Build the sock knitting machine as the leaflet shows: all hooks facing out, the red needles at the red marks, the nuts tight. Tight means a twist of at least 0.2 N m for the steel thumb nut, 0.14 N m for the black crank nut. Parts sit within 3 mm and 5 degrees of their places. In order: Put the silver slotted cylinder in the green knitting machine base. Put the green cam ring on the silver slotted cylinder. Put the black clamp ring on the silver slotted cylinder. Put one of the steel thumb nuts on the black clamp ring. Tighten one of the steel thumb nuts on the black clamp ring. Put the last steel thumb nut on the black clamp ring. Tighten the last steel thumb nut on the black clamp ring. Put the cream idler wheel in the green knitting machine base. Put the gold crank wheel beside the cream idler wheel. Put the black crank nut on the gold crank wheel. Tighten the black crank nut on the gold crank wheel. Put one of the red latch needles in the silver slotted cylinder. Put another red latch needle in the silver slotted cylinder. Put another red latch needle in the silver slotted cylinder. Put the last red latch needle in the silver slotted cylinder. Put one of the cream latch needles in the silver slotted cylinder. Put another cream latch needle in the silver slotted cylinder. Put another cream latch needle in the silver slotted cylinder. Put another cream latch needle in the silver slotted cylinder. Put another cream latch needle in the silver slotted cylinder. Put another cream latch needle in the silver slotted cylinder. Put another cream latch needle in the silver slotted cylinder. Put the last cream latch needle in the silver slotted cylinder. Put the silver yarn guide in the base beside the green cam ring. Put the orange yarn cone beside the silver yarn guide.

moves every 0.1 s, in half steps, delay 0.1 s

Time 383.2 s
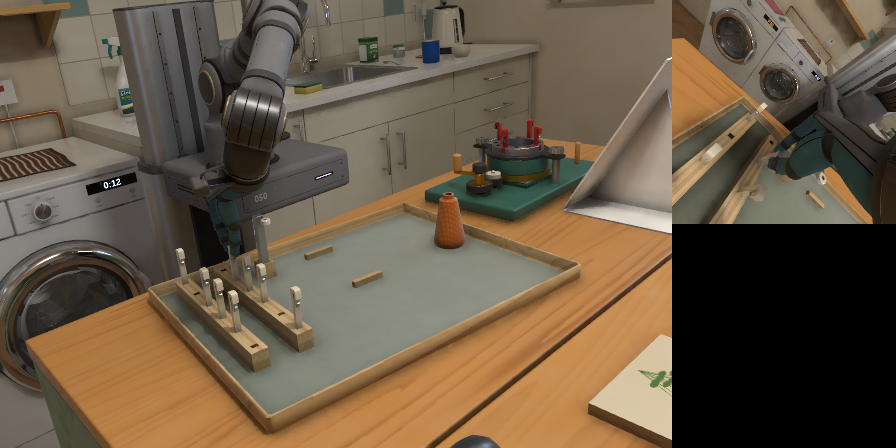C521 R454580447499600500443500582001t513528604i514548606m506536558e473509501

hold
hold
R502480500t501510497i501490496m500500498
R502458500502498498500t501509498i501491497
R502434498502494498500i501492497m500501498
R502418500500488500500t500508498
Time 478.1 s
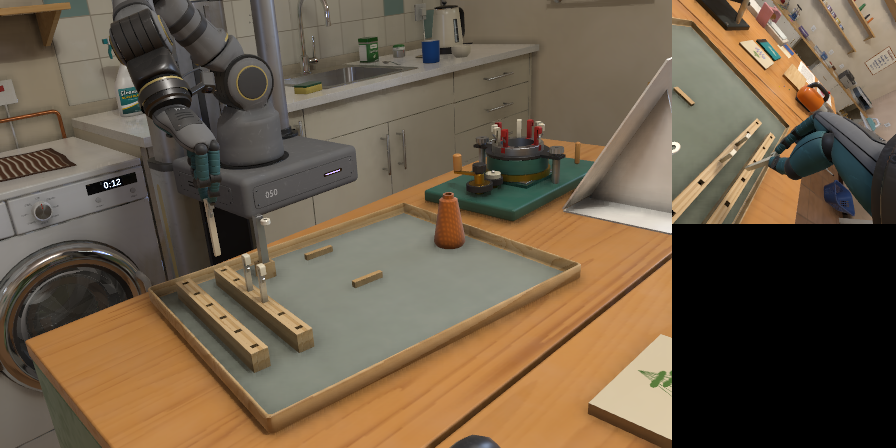C521 R454557436500600500557500418001t513529604i514549605m506538553e418488529

Rt502510497i501491497 B500538500
B500522500
hold
hold
hold
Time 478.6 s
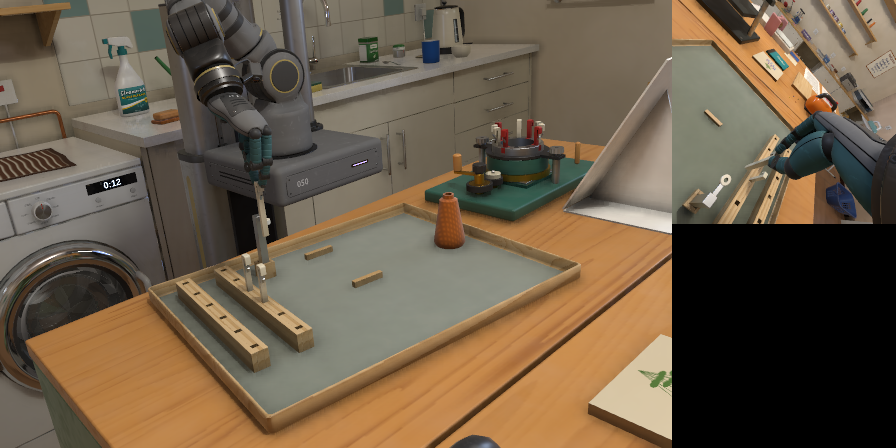C521 R466557447500600500557500418001t514530604i514549605m506538553e430488539

R502502500
hold
hold
R516494505
R535486512500502500500t501508498i501492498
R569482520500504500500t501507498i501493498
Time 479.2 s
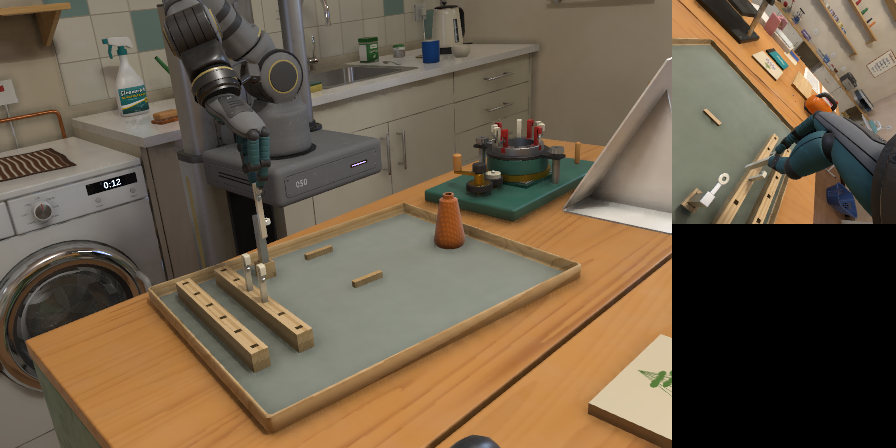C521 R466557447500600500557500418001t514530604i514549605m506538553e430488539

R598484529500506500500
R624486537498508500500
R641488544498510500500t501506498i501494498
R647490552498510500500
R649494556498510500500
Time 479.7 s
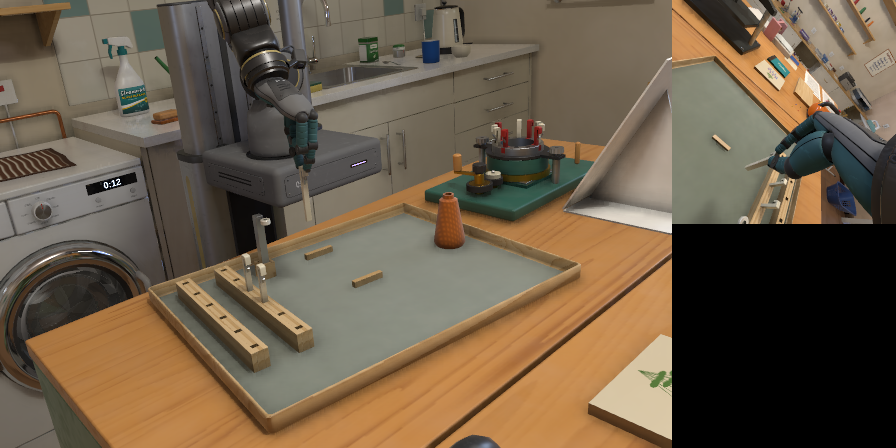C521 R484553452500600499554500416002t514529604i513549605m506538553e441482542

R644498560500512498500
R640500564498512498500
R638500568498514498500m500500501
R638498572498514498500t500506498
R637500580498514498500
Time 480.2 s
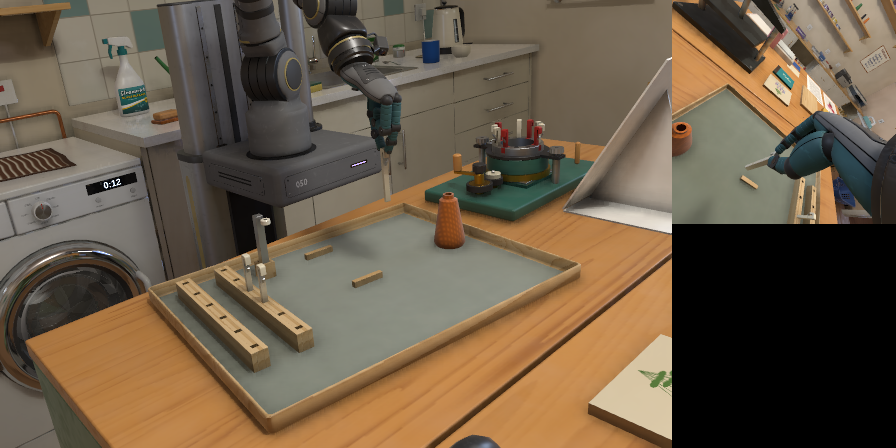C521 R513553463500600498547499412002t514529604i514549605m506538553e458477546

R633500587498514498500e548502505
R630500595498514500500
R626498599498514500500
R620498603498514498500
R614500608498514498500
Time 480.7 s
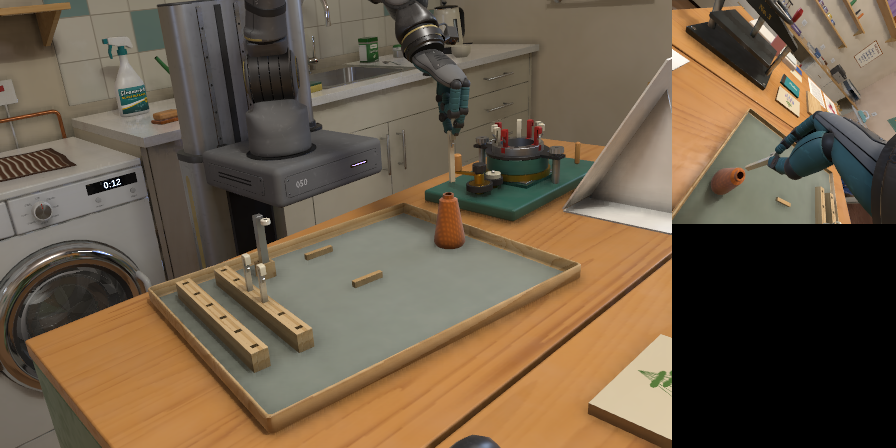C521 R539552479499600498539498408002t514529604i514549605m506538554e468477547

R607502614498514498500
R603504618500514498500
R595504623500512498500
R589506627500512498500e564524492
R585508629498512500500
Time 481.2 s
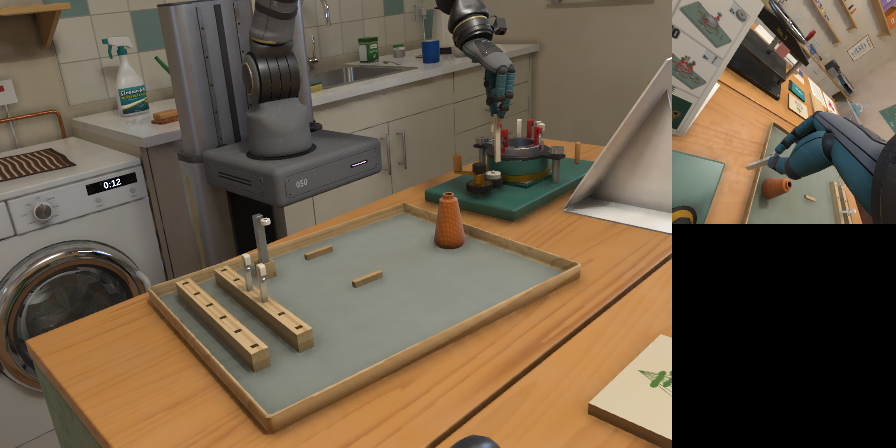C521 R560552501500600497530497405002t514529604i514549605m506538554e479479546

R581510630498510500500
R575512618498508500500
R566514602500508500500
R550518575
R533522552
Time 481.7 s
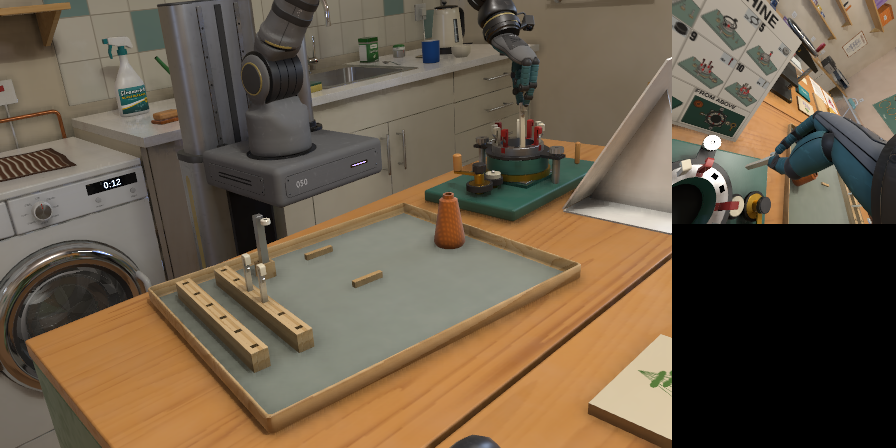C521 R576553525500600496523496403002t514529604i514549605m506538554e493485546

R518518529
R507512514500500498500
hold
hold
hold
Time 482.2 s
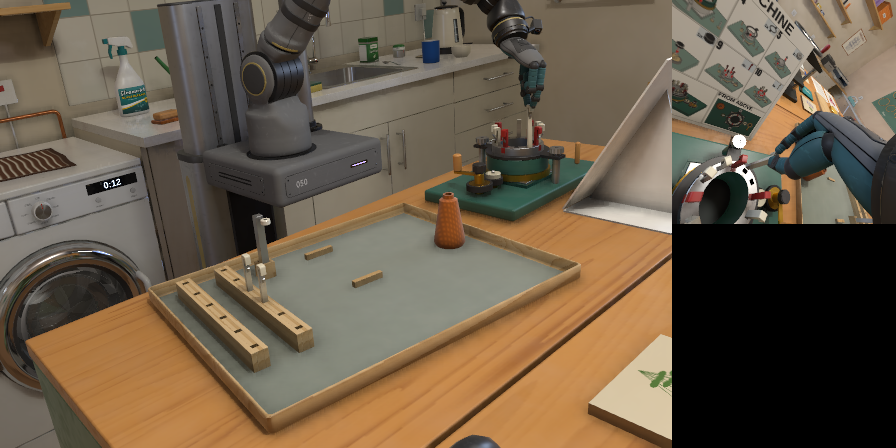C521 R581556531500600496522496402002t514529604i514549605m506538554e498488548

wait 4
R500506500500500506500
R500508502502502508500
R500508502502502508500
hold
hold
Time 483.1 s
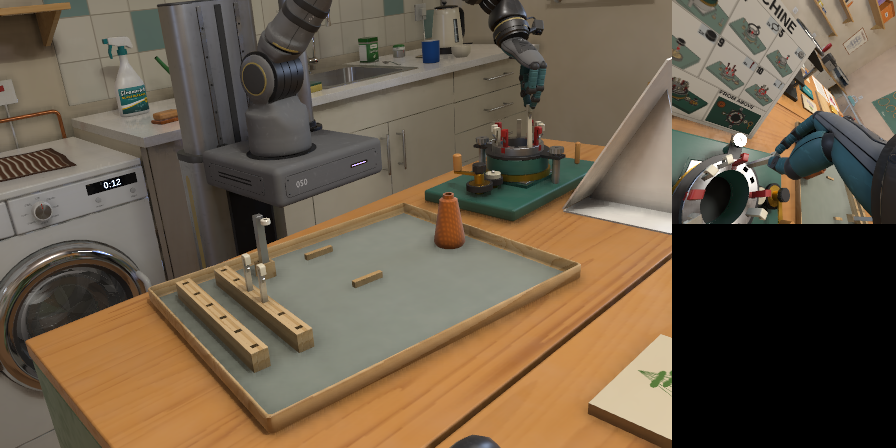C521 R581556532497600497521497402002t514529604i514549605m506538554e499489547

R500506498500500502500
hold
hold
hold
R500502498508498504500
R500500496514496505500
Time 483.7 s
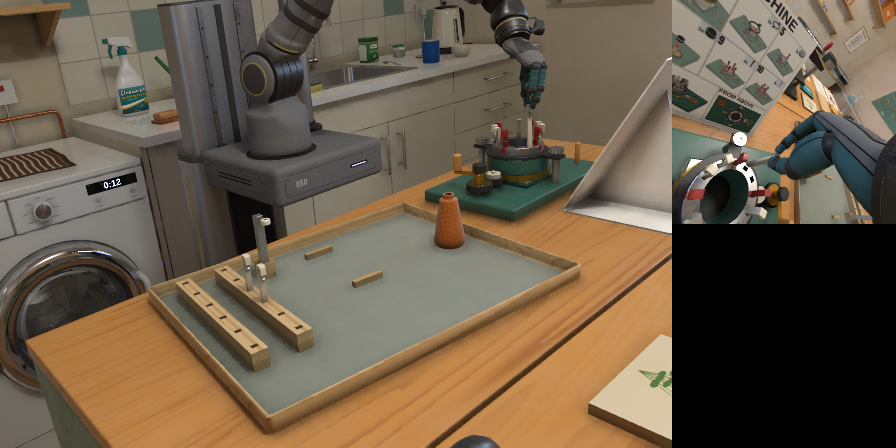C521 R581556532496600497521498402002t514529604i514549605m506538554e499490547

R500498496514496503500
R500500496
R500510498
R500518498502500500500
Rt500503499
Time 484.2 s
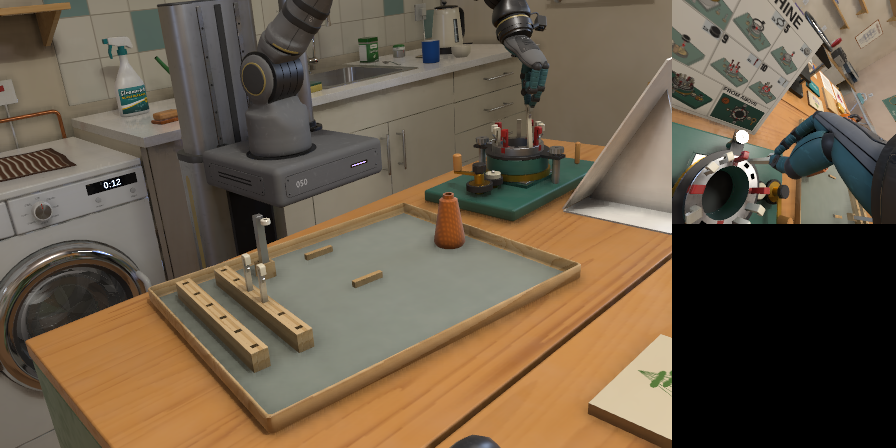C521 R581556532494600503523504403000t514532603i514546604m506538554e499490546

R498518498
R500518498500500502500t501502500
hold
hold
hold
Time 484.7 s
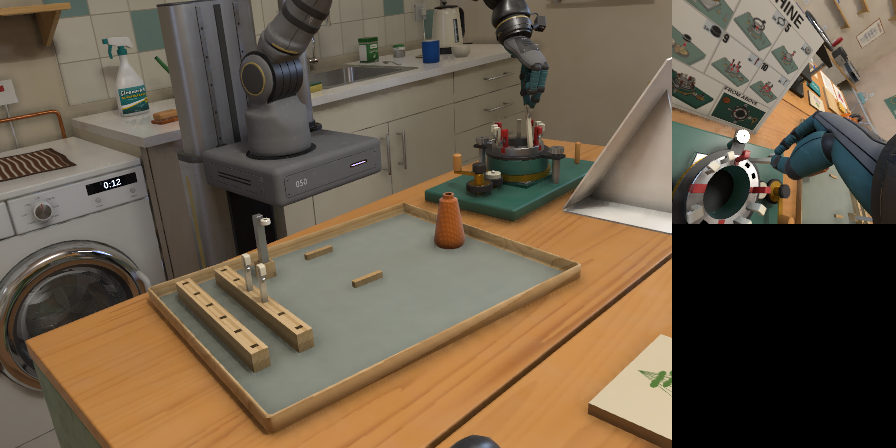C521 R581556532494600504523505403000t512532603i514546604m506538554e499490546

R500508496
R500500498
hold
R500500498
Rt501503499
hold
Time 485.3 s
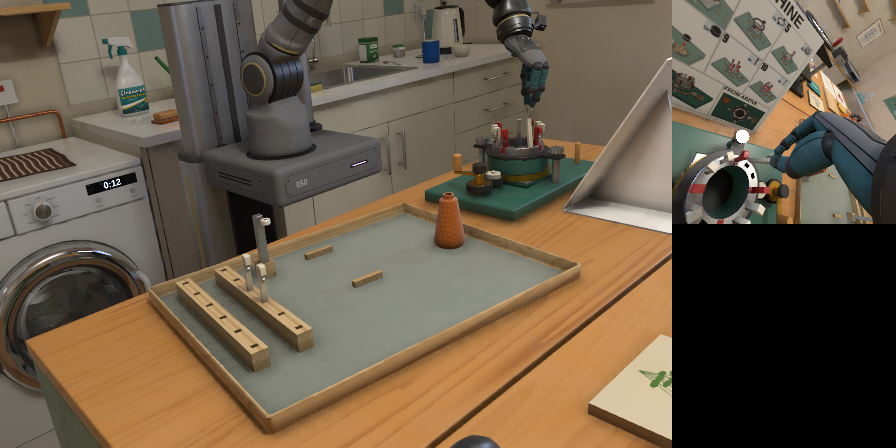C521 R581556532494600504523505403000t513532603i514546604m506538554e499490546

hold
hold
Ri500497499
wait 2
R498498502502502502500
R498494506504502504500
